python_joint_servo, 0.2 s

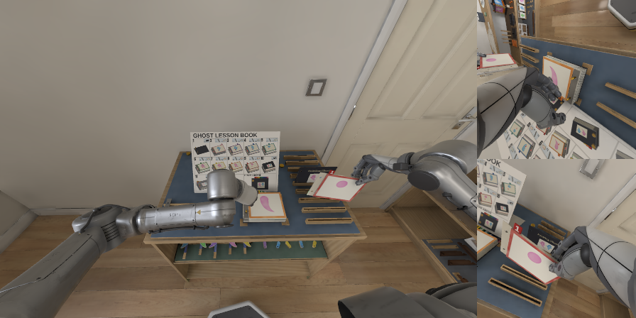R joints -23 62 31 133 64 -75 35, 424 -528 1018, 3 17 -98, 98 -18 0, 0, tips 17 42 134, 25 58 135, 7 57 135, -11 55 131. L joints 53 21 -72 122 30 -80 -33, 514 -105 936, 73 4 -68, 35 83 42, 37, tips 14 -25 134, 26 -77 135, 7 -77 135, -11 -44 71. Torso joints 759. Base. Head -12 41. Camera 136 -20 1465, 73 -15 -66, -20 -98 0
right.servo_j([-0.400, 1.087, 0.533, 2.326, 1.111, -1.301, 0.611])
right.gripper.move(0.000)
right.move_thumb(0.017, 0.042, 0.134)
right.move_index(0.025, 0.058, 0.135)
right.move_middle(0.007, 0.057, 0.135)
right.move_ring(-0.011, 0.055, 0.131)
left.servo_j([0.925, 0.370, -1.252, 2.138, 0.517, -1.388, -0.568])
left.gripper.move(0.037)
left.move_thumb(0.014, -0.025, 0.134)
left.move_index(0.026, -0.077, 0.135)
left.move_middle(0.007, -0.077, 0.135)
left.move_ring(-0.011, -0.044, 0.071)
torso.move(0.759)
base.move(0.000, 0.000, 0.000)
head.move(-0.205, 0.724)

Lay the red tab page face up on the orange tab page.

right.servo_j([-0.398, 1.092, 0.587, 2.308, 1.194, -1.306, 0.603])
right.move_thumb(0.019, 0.065, 0.124)
right.move_index(0.022, 0.045, 0.130)
right.move_middle(0.006, 0.050, 0.132)
right.move_ring(-0.011, 0.052, 0.129)
left.servo_j([0.942, 0.389, -1.325, 2.169, 0.405, -1.397, -0.619])
left.move_thumb(0.015, -0.024, 0.134)
